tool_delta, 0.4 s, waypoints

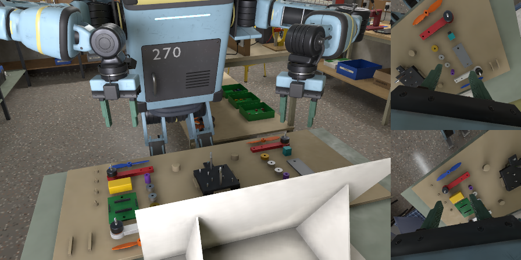R -206 345 742, 0 100 -1, 100 0 -9, 60. L 253 366 758, 0 100 -1, 87 -1 -48, 60. Base. Camera 525, -2 45 89, 100 4 0

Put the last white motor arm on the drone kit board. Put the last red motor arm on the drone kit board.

R501507478501500458500 L557431461501501426500 B500500500
